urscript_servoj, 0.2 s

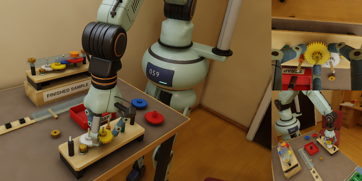R joints -12 49 79 -1 46 48, 575 123 71, 0 1 -100, 82 -58 0, 48, tips 0 -32 146, 29 16 146, -27 16 146. Torso joints 304. Base. Camera 902 434 452, -73 -49 -48, -60 80 10
servoj([-0.2030, 0.8630, 1.3824, -0.0207, 0.7988, 0.8320])
rq_move(169)
set_thumb([0.000, -0.032, 0.146])
set_index([0.029, 0.016, 0.146])
set_middle([-0.027, 0.016, 0.146])
set_torso([0.304])
set_base([0.000, 0.000, 0.0000])

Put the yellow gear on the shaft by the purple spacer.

servoj([-0.2029, 0.8688, 1.3827, -0.0207, 0.7915, 0.8320])
rq_move(196)
set_thumb([0.000, -0.019, 0.142])
set_index([0.013, 0.007, 0.140])
set_middle([-0.011, 0.009, 0.140])
